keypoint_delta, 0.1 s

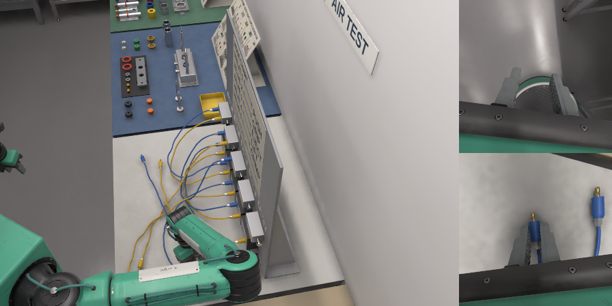R -87 1340 648, 29 88 -37, -79 0 -61, 13. L -742 1193 955, 4 96 26, 99 -1 -15, 40. Base. Camera 1355, 0 76 65, 100 0 0

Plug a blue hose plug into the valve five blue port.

R499488503491500494512500509 L500500500 B500500500
